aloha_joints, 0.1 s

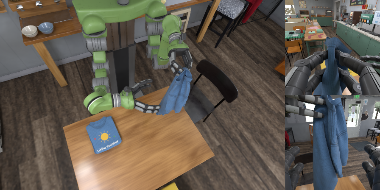R joints 17 27 63 50 130 -120 89, 587 -89 568, 21 97 -9, 98 -21 2, 121, tips 18 -69 147, 18 68 148, -18 68 148, -18 -68 148. L joints -16 27 73 80 136 128 -135, 580 49 662, 93 -29 -21, -29 -96 0, 0, tips 19 8 148, 18 -8 148, -18 -8 148, -18 8 148. Torso joints 672. Base. Camera 881 -328 1205, -43 27 -86, 43 90 6
[-0.280, 0.463, 1.278, 1.398, 2.366, 2.226, -2.361, 0.00, 0.019, 0.008, 0.148, 0.018, -0.008, 0.148, -0.018, -0.008, 0.148, -0.018, 0.008, 0.148, 0.291, 0.474, 1.096, 0.867, 2.276, -2.087, 1.546, 0.96, 0.018, -0.069, 0.147, 0.018, 0.068, 0.148, -0.018, 0.068, 0.148, -0.018, -0.068, 0.148, 0.672, 0.000, 0.000, 0.000]

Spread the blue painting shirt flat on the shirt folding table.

[-0.280, 0.463, 1.278, 1.398, 2.366, 2.227, -2.362, 0.00, 0.018, -0.023, 0.129, 0.018, 0.033, 0.119, -0.018, 0.033, 0.119, -0.018, -0.034, 0.119, 0.286, 0.474, 1.096, 0.868, 2.270, -2.082, 1.544, 0.93, 0.018, -0.066, 0.146, 0.018, 0.066, 0.147, -0.018, 0.066, 0.147, -0.018, -0.066, 0.147, 0.672, 0.000, 0.000, 0.000]
